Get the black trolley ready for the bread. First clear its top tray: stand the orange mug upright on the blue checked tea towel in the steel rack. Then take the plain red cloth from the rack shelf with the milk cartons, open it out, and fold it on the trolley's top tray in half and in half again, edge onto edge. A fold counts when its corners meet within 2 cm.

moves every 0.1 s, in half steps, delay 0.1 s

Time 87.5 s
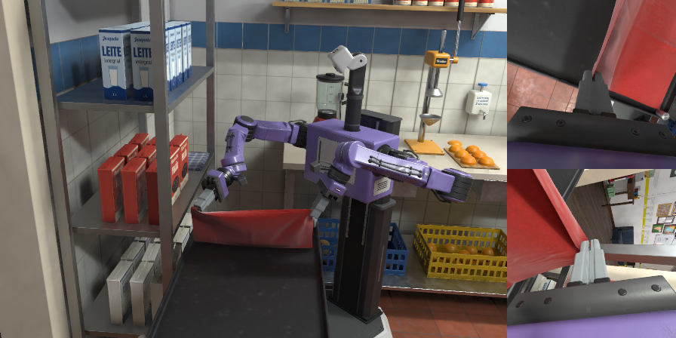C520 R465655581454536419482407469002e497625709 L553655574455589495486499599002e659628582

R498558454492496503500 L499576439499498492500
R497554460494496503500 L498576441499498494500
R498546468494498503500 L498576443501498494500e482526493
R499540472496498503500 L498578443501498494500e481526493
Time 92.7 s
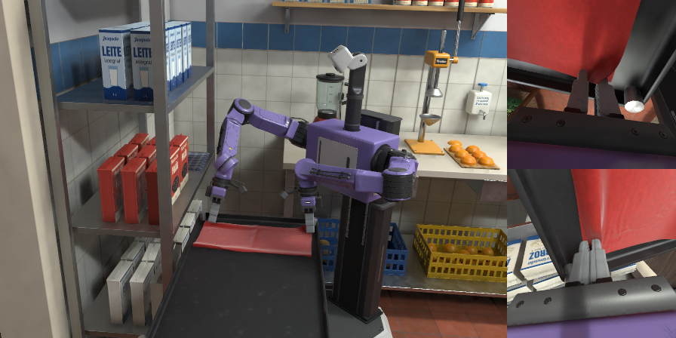C520 R470694640479594473503473404005e492612733 L560694628511598483514516598015e616628583

hold
hold
R500498500500500500505 L500500500500500500505
R500496502 L500496502
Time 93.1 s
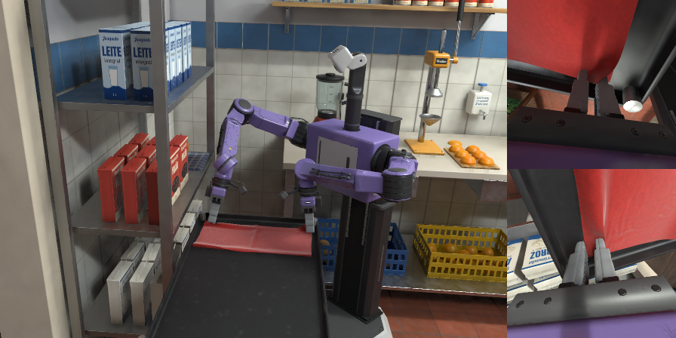C520 R470694641479594473503473404015e492612733 L560694628511598483514515598015e616629583

R503492504 L499492504
R505482505 L497480505
R507470505 L495470505
R508454501 L492454501
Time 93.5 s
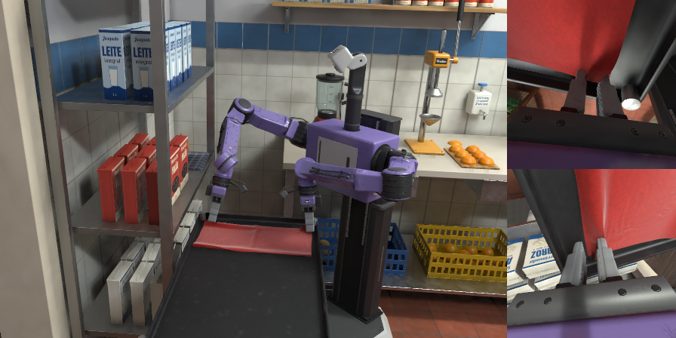C520 R470693641479594473503473404020e492611734 L560693629512598483514515598020e616628583

R511442496500502500505 L489444498500498500506
R517438493499508496500 L481440487500490502500
R523442492499516492509 L475444476502480502507
R529458493496526487500 L469458465501472504500
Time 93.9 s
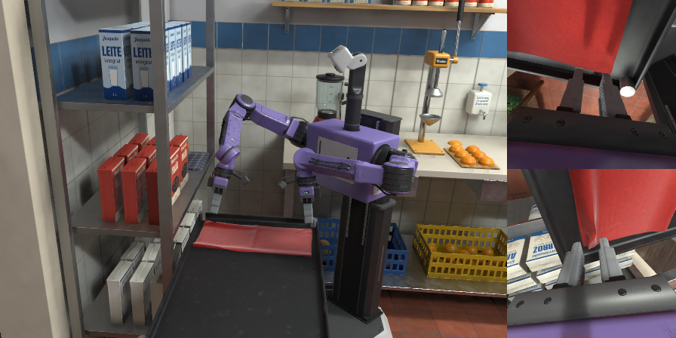C520 R472683641479594473501473404025e494607735 L558684628511598483512515598026e616623584

R531472494493534483508 L466472459501466504508
R533482494491538483500 L464482460501462506500
R534482496493538483508 L464484460501460506508
R534484496493538481500 L467486461501460506500e496510499
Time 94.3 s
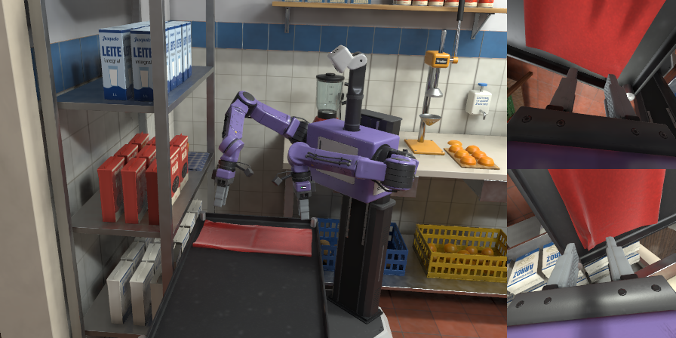C520 R478677640483595473480470407042e495604736 L551677621512598487491514599041e616621585

R534482496493538481508 L467486461499462506508
R532484496491538481500 L464486460499462506500
R532484496491538483506 L462484460499460506506
R531486494491538483500 L462486460501458506500
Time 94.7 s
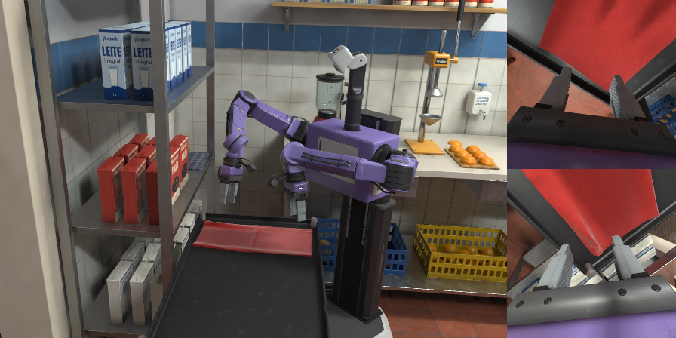C520 R484674639487595472454470417058e495603736 L545674614511599490466513593057e615622585

R531486494493538481505 L461488462501458506506
R531488492493538481500 L459490465501458506500
R529490493493538481504 L458490467499458506503
R529492493493538483500 L458492469499458506500
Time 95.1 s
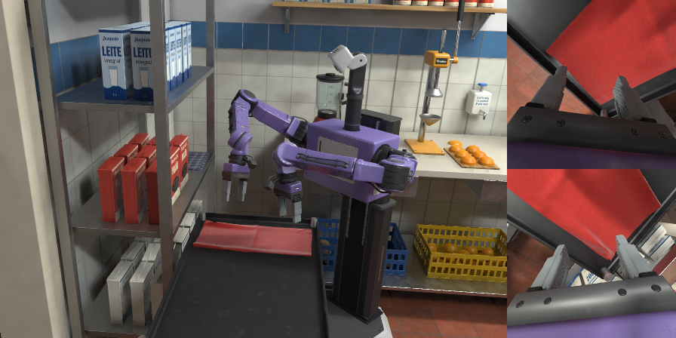C520 R490671638491595470432472433069e495603737 L538672607510599494441511580069e612622586

R527494493491538483500 L456494471499460506500
R527496493491536483500 L455496476501460508500
R525496491491536481500 L453498478501460508503
R525500491493538481500 L454502482501458506500
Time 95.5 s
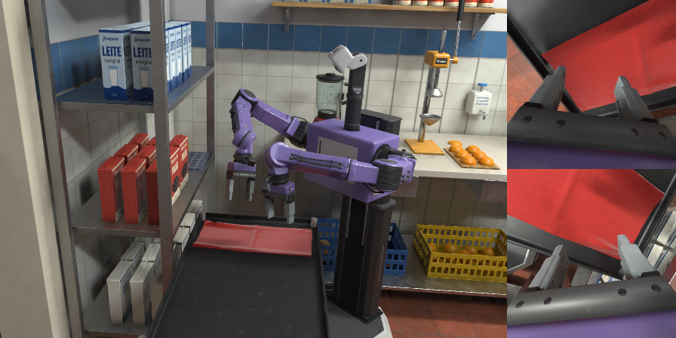C520 R495670637493594467415477453073e496603737 L529671601508600496422508562072e607623588

R523500490493538481503 L454504484499458506500
R523502490493538481500 L453504486499460506500
R523502490491538481500 L453504486499460506500
R523504490491538483500 L453504486501460506500
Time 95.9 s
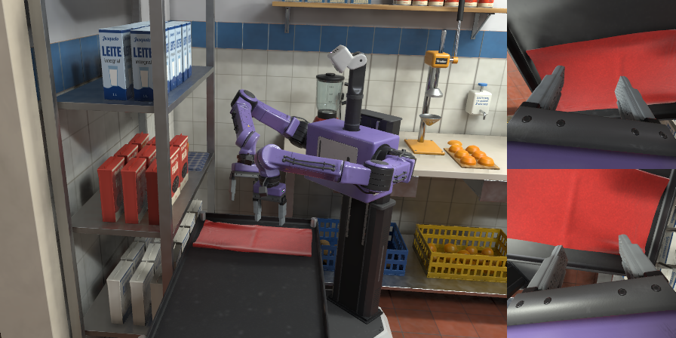C520 R500670635496593463404487477076e495603737 L521671598505600499408505539075e601625591

R521504490491536483500e504496497 L453504488501462506500
R519502491493532485500 L459504489501466506500
R515502493496526489500 L468504490499472506500
R509500496497516492500 L481500493
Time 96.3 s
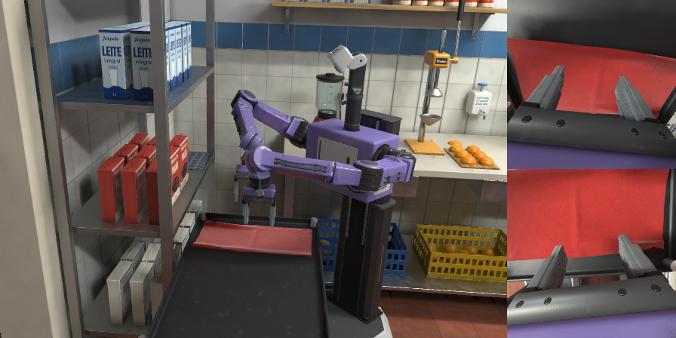C520 R503671633497591459400497500076e496603737 L512672595502600500401502515075e595627595

L491500497
L498500500500500500500
hold
hold
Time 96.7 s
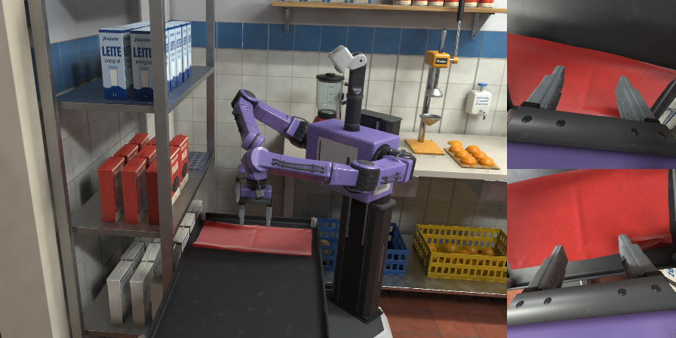C520 R505671632497591458400500508076e496603737 L510672595500600500400500508075e593628596

R506518501 L500516502
R514538499 L499536504
R524562500500502500500 L497562507500502500500
R528576499 L496574509
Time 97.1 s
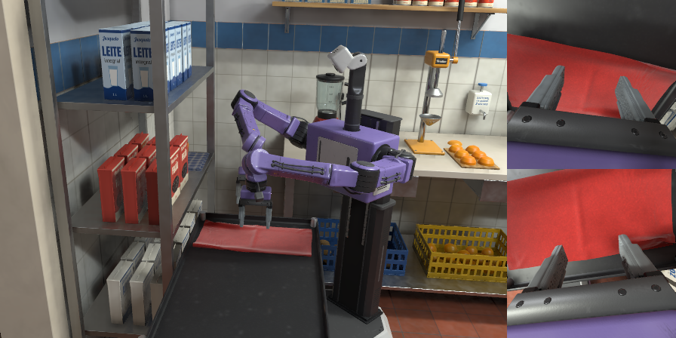C520 R506674633497591458400500507076e495603736 L510675595500600500400500508075e593629596

R529578501500502500500 L497578509500502500500
R525570502500502500500 L497570507
R516556501 L499558504
R510546500 L499546504500502500500
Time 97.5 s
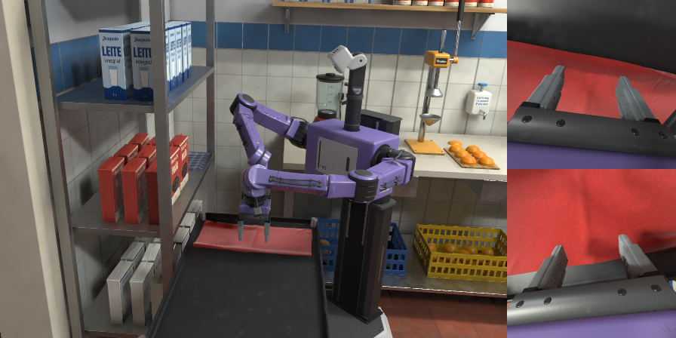C520 R510687632496591458400500509076e494607732 L509689596500600500400500509075e593637596

R504538501 L500538502
R502532500 L500532500
R500520500 L500522500
R500510500500500500497
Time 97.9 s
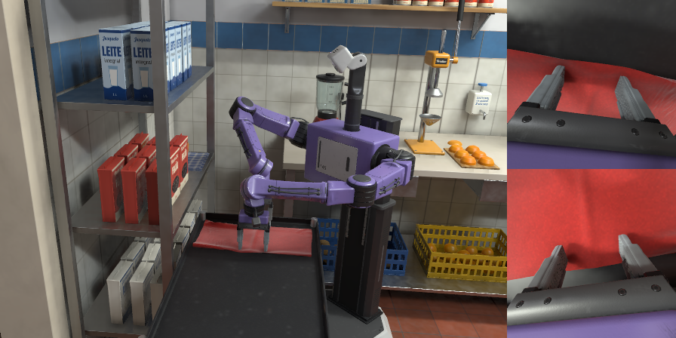C520 R512695632496591458400500509076e494609729 L509696597500600500400500510075e593641596

R498510500502500500496 L500510500500500500500
R498510500 L500510498500500500497
R498510498502500500497 L500510498
L500510498500500500497
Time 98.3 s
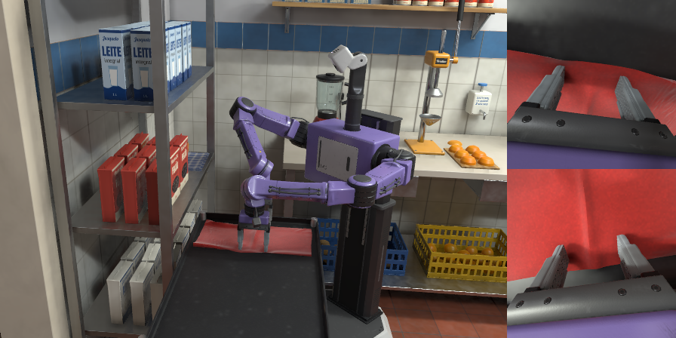C520 R512695633496591458400500509072e494609729 L509697597500600500400500510073e593641596

R498510498502500500497 L498510498500500500497
L498510498502500500497
R498510498502500500497 L498510498502500500497
L498510498500500500497
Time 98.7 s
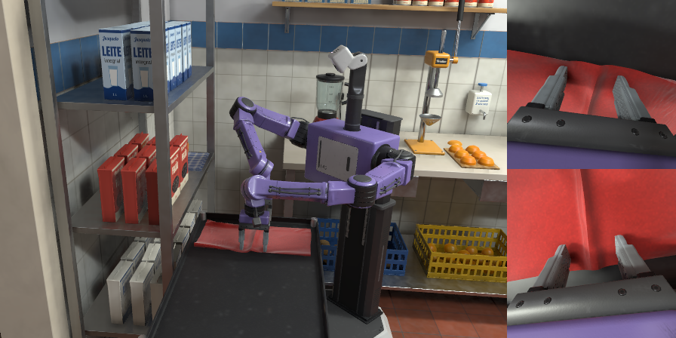C520 R512695633496591458400500509066e494609728 L509697597500600500400500510068e593641596

R496510501500500500497 L498510498500500500497
L498510498500500500497
R496510501502500500497 L498510498500500500497
L498510498500500500497
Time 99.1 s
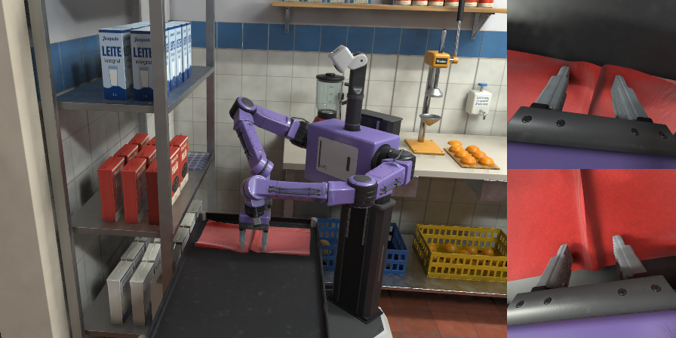C520 R512695633496590457400500509060e494610729 L509697597500600500400500510062e593641596

R498510498502502500497 L500510498500500500497
L499510496500500500497
R498510498502500500497 L497510496500500500497
L497510496500500500497
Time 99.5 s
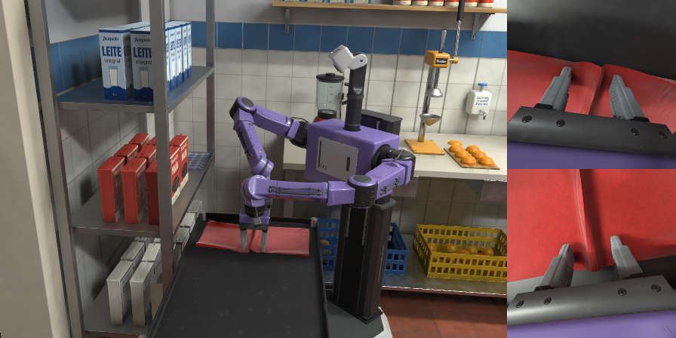C520 R512695633496591458400500509055e494609729 L509697597500600499401500510056e593641596

R498510498502500500497 L498510498500500500497
L498510498500500500497
R498510500500500500497 L498510498502500500497
L498510498502500500497
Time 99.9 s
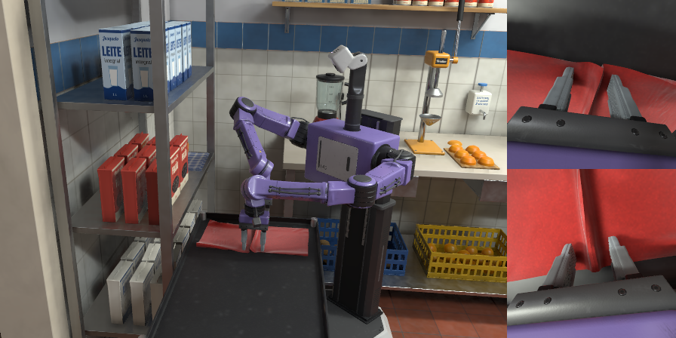C520 R512695633496591458400500509049e494609728 L509697597500600499401500510051e593641596

R496510501502500500497 L500510498500500500497
L500510498500500500497
R496510499502500500497 L500510498500500500497
L497510496500500500497
